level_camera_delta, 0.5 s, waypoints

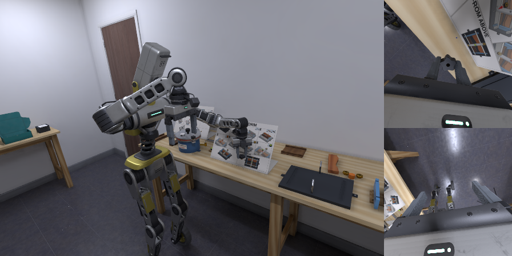R -53 263 681, 0 100 0, -64 0 -77, 110. L 252 582 1087, 1 100 0, 100 -1 2, 34. Base. Camera 699, -3 33 94, 100 9 0

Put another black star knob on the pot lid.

R500500500 L473463530499433501490 B500500500
